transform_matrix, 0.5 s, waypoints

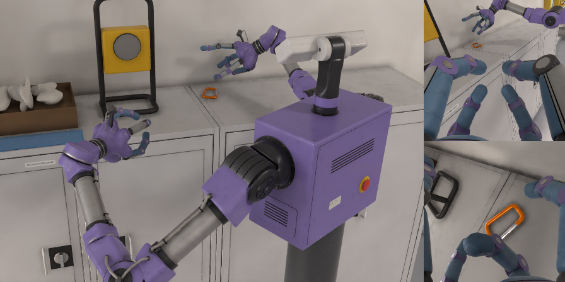R 860 -462 99, 63 52 -57, -44 -37 -82, 71, tips 0 -116 178, 69 0 179, 0 -26 113, -69 0 179. L 541 197 156, 25 -97 -4, -79 -23 58, 40, tips 0 30 179, 30 0 179, 0 -30 179, -30 0 179. Camera -707 1119 884, 64 -63 -45, -69 -72 2
right matrix: 0.637 -0.440 0.633 0.860 -0.771 -0.366 0.521 -0.462 0.003 -0.820 -0.572 0.099; gripper: 0.071; thumb: 0.000 -0.116 0.178; index: 0.069 0.000 0.179; middle: 0.000 -0.026 0.113; ring: -0.069 0.000 0.179
left matrix: 0.565 -0.786 0.252 0.541 0.116 -0.227 -0.967 0.197 0.817 0.575 -0.037 0.156; gripper: 0.040; thumb: 0.000 0.030 0.179; index: 0.030 0.000 0.179; middle: 0.000 -0.030 0.179; ring: -0.030 0.000 0.179

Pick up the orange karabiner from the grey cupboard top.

right matrix: 0.642 -0.480 0.597 0.862 -0.766 -0.403 0.500 -0.439 0.000 -0.779 -0.627 0.061; index: 0.070 0.000 0.179; middle: 0.000 -0.026 0.114; ring: -0.070 0.000 0.179
left matrix: 0.565 -0.786 0.252 0.541 0.115 -0.227 -0.967 0.197 0.817 0.576 -0.038 0.156
